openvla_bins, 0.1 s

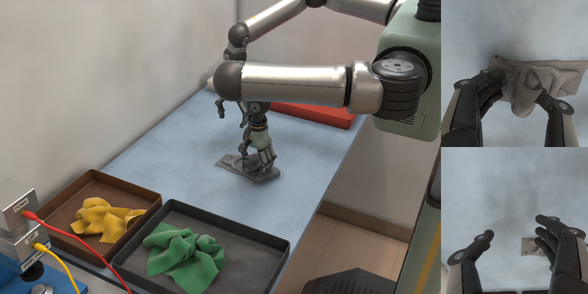R 46 -105 1627, 0 82 57, 88 27 -39, 73, tips 0 -46 145, 23 44 146, 0 44 146, -23 44 147. L 114 60 1507, 0 83 56, -78 -35 51, 41, tips 0 30 145, 23 -28 146, 0 -28 146, -23 -28 146. Base. Camera 933, 0 -83 -56

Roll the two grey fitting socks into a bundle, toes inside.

128 128 128 128 128 128 147 128 128 128 128 128 128 128 128 128 128 128 128 130 127 126 128 128 128 84 128 128 128 128 128 128 128 128 128 128 128 128 128 128 128
